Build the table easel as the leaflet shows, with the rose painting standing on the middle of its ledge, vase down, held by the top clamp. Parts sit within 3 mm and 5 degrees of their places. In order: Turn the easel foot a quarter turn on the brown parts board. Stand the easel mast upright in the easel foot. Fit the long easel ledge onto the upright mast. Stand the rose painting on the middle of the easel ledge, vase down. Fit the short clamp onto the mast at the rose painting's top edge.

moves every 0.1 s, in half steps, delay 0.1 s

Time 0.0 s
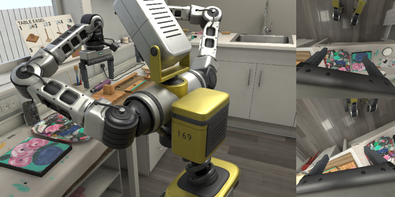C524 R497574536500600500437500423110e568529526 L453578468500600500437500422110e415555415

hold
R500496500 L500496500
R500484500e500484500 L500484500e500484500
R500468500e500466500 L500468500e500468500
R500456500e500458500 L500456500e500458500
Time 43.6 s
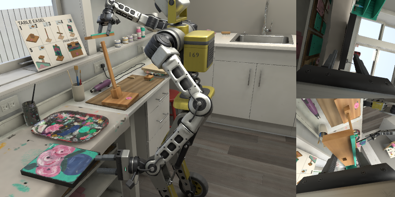C524 R432555617485579440590485458055e503545655 L446651440400500508500400500051e547599456

R522496439503482492500
R521516456500488494500
R516524476499492496500
R508522491
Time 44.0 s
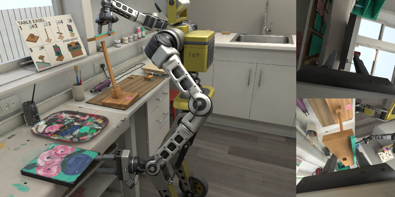C524 R436556607495580440593481467055e501546653 L446651441400500508500400500051e547599456

R503514497
hold
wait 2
R501498502
R504498502501500502500
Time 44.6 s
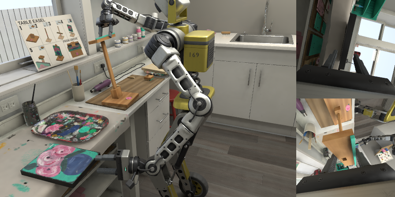C524 R436558607496580440593481468055e501547653 L446651441400500508500400500051e547599456

R504500502
R503504500501500502500
R503508500
R503510500
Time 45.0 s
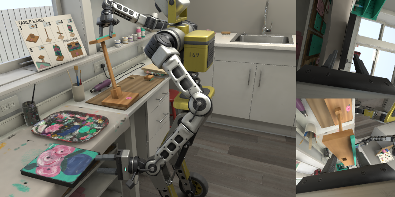C524 R437559607495581441593482468055e502548654 L446651441400500508500400500051e547599456

R502510499
R502510499
R502508499
hold
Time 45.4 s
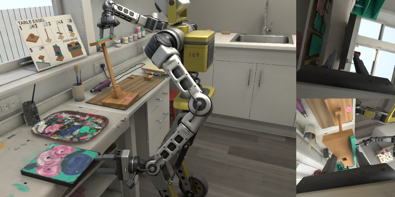C524 R437561607495581441593482468055e503549655 L446651441400500508500400500051e547599456

hold
hold
R504524499 L487500500
R509554498 L473500502
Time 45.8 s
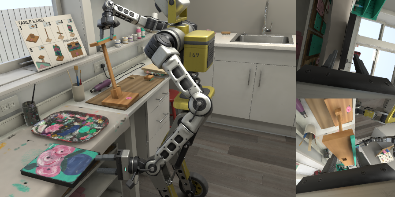C524 R438563607495581441593483468055e504551656 L445651441400500508500400500051e546600456

R513578497 L459500504500498500500
R517588496 L450500503
R517594496 L447500503
R517596496 L453500503
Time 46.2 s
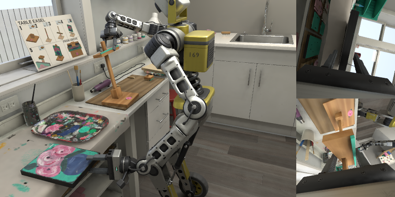C524 R441583606495581441593482468055e509562660 L435651441400500507500400500051e540603455

R519594494 L463500503
R518594493 L476500502
R516594494 L487500500
R517594496 L497500500500500500460
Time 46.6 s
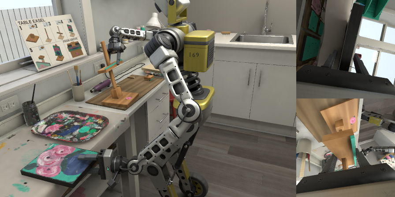C524 R444601604495581441593482468055e513570661 L429651442400500507500400500051e537605455

R519594494 L502500499500500500460
R519590494 L502500499500500500460
R515578495 L500500500500500500479
R512562498
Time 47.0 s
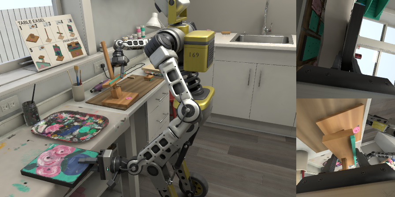C524 R448622603495581441593482468055e518579662 L429652442400501507499400500022e537605455

R509540498501500502500
R506524500
R503514500
R501508502
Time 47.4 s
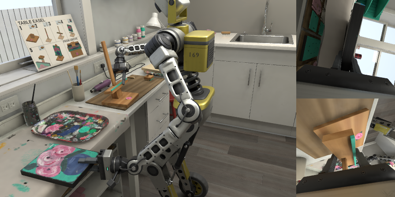C524 R450630603494581441593483468055e521583661 L429652442400501507499400500022e537605455

R501502502
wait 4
L500496500
hold
hold
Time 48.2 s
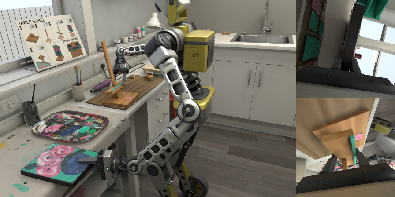C524 R450631603494581441593483467055e521583661 L429651442400501507499400500022e537605455

hold
hold
hold
R501500502500500500520
hold
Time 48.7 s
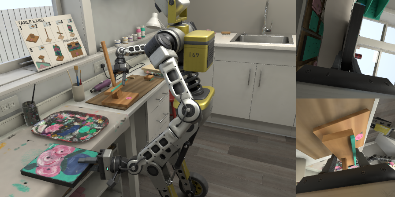C524 R450631603494581441593483467055e521583661 L429651442400501507499400500022e537605454

R500500500
hold
R500494503 L501492502
R502480514 L501480502
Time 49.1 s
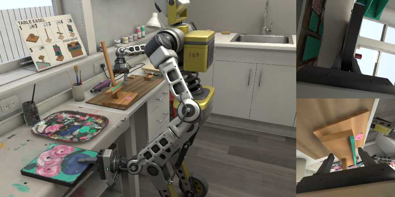C524 R450630603494581441593483468075e521583661 L429651442400501507499400500022e537605454

R504462526 L498466504
R509444532501496502500 L494452508502504509500
R517432530504488505500 L489446518506508513500
R527418519505480509500 L480448532509512516500
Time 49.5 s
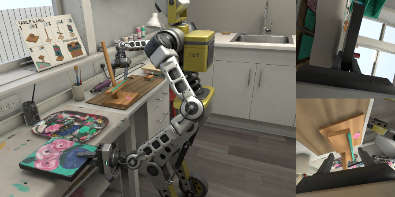C524 R451621609495581442594485469075e522580664 L428644443400499509501400499022e539602453

R535410501509470516500 L476452546513518518500
R540404479511458525500 L472454560515526521500
R537404458513450534500 L475454566517532523500e458496478
R523406441512450539500 L483452567517534520500
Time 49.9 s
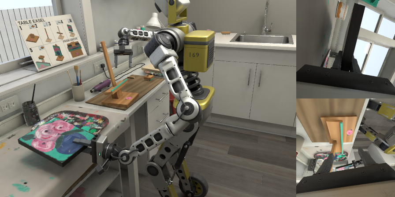C524 R460598605495585448600505500075e524569668 L422632456406482528514402486022e533601449

R507408428508450543500 L493448566516536518500
R488412421502450546500 L503438566516538515500
R473416416498452547500 L510428565516538513500
R459418412492454546500 L519422565516538513500
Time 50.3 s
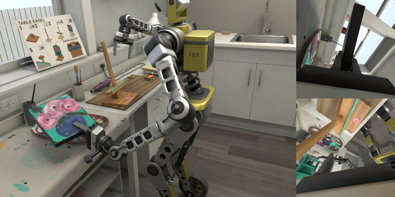C524 R458578588485584447585538536075e514563663 L422619471419469550517406470022e527597443

R449424409488454544500 L522418566516538513500
R444432406484452543500 L522416566516538510500
R441440406481452542475 L522418566516538510500e472470474
R438454403481450545500 L518424564516538510500e465476477
